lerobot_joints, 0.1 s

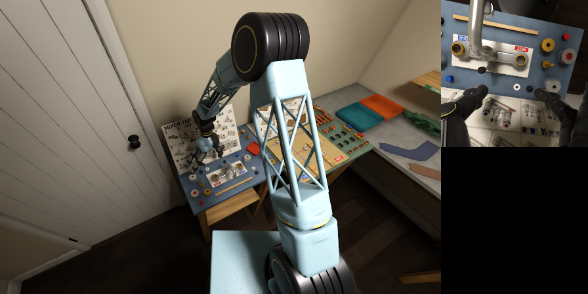R joints -18 39 11 110 -10 41 -89, 577 266 118, -14 -7 -99, -57 82 3, 86, tips 0 -62 176, 30 125 157, 0 47 177, -30 125 157. Torso joints 580. Base. Camera 16 204 906, 64 1 -77, 1 -100 0
{"j1.pos": -18.1, "j2.pos": 39.4, "j3.pos": 11.4, "j4.pos": 109.6, "j5.pos": -10.4, "j6.pos": 41.1, "j7.pos": -89.0, "grip.pos": 56, "thumb_x.pos": 0.0, "thumb_y.pos": -61.6, "thumb_z.pos": 175.9, "index_x.pos": 30.3, "index_y.pos": 124.6, "index_z.pos": 157.1, "middle_x.pos": 0.0, "middle_y.pos": 47.2, "middle_z.pos": 176.6, "ring_x.pos": -30.3, "ring_y.pos": 124.9, "ring_z.pos": 156.7, "t1.pos": 579.7, "forward.pos": 0.0, "left.pos": 0.0, "turn_left.pos": 0.0}

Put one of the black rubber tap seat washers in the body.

{"j1.pos": -19.6, "j2.pos": 42.2, "j3.pos": 11.0, "j4.pos": 107.2, "j5.pos": -8.9, "j6.pos": 42.4, "j7.pos": -87.3, "grip.pos": 44, "thumb_x.pos": 0.0, "thumb_y.pos": -51.6, "thumb_z.pos": 175.9, "index_x.pos": 30.3, "index_y.pos": 124.7, "index_z.pos": 157.4, "middle_x.pos": 0.0, "middle_y.pos": 36.2, "middle_z.pos": 162.6, "ring_x.pos": -30.3, "ring_y.pos": 125.0, "ring_z.pos": 156.6, "t1.pos": 579.7, "forward.pos": 0.0, "left.pos": 0.0, "turn_left.pos": 0.0}
